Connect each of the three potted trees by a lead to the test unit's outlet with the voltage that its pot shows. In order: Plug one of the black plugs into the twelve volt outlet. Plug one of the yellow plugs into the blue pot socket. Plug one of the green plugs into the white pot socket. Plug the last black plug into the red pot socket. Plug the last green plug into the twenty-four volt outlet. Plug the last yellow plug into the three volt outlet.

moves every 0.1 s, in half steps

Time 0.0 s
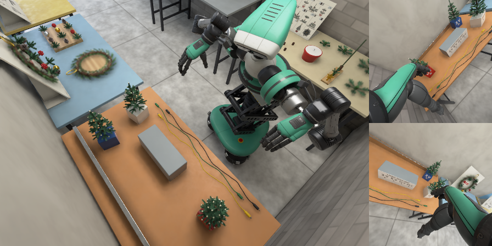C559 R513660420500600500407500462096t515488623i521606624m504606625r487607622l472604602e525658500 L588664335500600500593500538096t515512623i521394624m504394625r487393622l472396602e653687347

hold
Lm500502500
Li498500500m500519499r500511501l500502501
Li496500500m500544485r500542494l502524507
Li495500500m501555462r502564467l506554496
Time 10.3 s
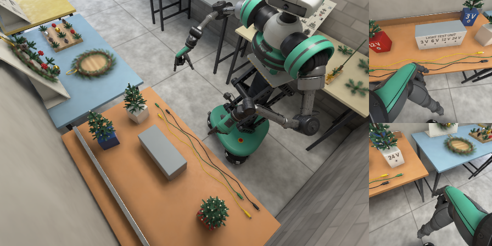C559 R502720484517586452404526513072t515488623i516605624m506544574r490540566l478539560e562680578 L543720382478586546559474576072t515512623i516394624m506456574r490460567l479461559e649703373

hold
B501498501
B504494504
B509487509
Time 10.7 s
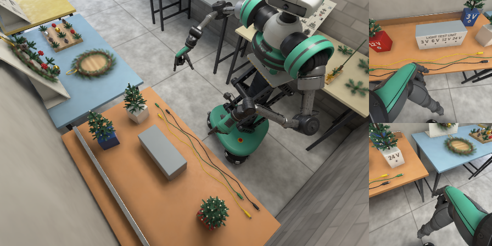C559 R501720484517586452404526513072t515488623i516605624m506544574r490540566l478539560e560680578 L543720382478586546559474577072t515512623i516394624m506456574r490460567l479461559e648703373

B514480514
L494500503 B518473519
B522467524
B526461528
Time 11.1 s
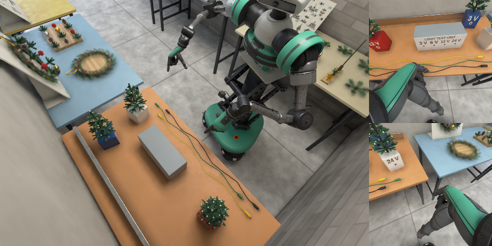C559 R489720485520586453404526507072t515488623i516605624m506544574r490540566l478539560e543680582 L537720385475586545554474580072t515512623i516394624m506456574r490460567l479461559e643703382

B530456531
B533452534
B536449536
B538446538
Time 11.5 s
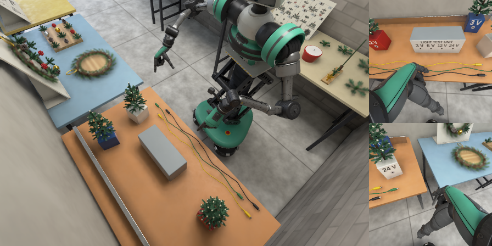C559 R468720484524586455403526497072t515488623i516605624m506544574r490540566l478539560e512680586 L526720389471586542546474585072t515512623i516394624m506456574r490460567l479461559e631703397

B540444540
B540443541
B540442541
B540443540
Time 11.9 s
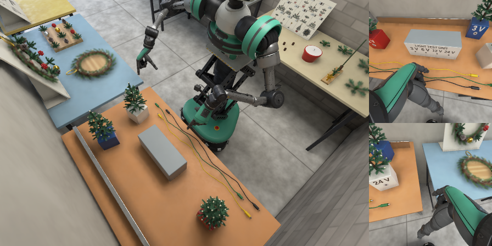C559 R442720479530586459405526485072t515488623i516605624m506544574r490540566l478539560e473680586 L511720393466586538535474590072t515512623i516394624m506456574r490460567l479461559e615703413

B539445539
B537447538
B534450535
B531455532
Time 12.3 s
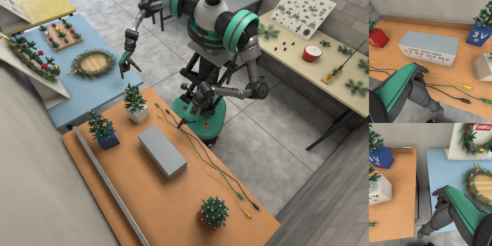C559 R419720472534586462407526475072t515488623i516605624m506544574r490540566l478539560e438680582 L497720394462586534524474593072t515512623i516394624m506456574r490460567l479461559e598703427

B528459529
B524464525
B520470521
B516477517
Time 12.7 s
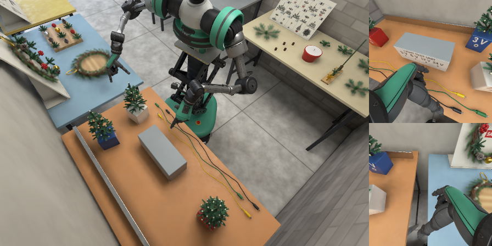C559 R405721467537586465409526468072t515488623i516605624m506544574r490540566l478539560e414680577 L488720394460586531518474595072t515512623i516394624m506456574r490460567l479461559e586703435

B511483512
B506490506
hold
hold
